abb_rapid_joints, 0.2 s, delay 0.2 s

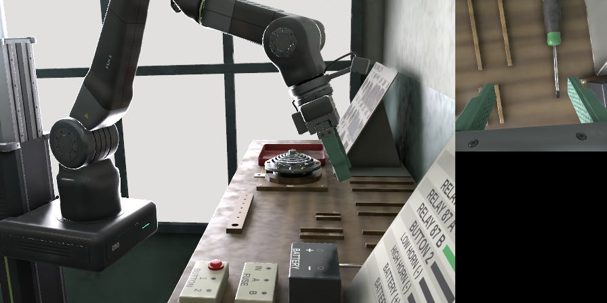R joints 7 37 71 2 50 -18, 683 -134 153, 39 -2 -92, 15 -98 9, 80. Torso joints 424. Base. Camera 818 -948 378, -37 90 -23, 93 38 -4
MoveAbsJ [6.8,36.9,70.5,1.9,49.7,-17.6], vmax, fine, tool0;
g_MoveTo 80.1;
Set_torso [423.8];
Set_base [0.0,0.0,0.0];

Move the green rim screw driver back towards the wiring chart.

Stop;
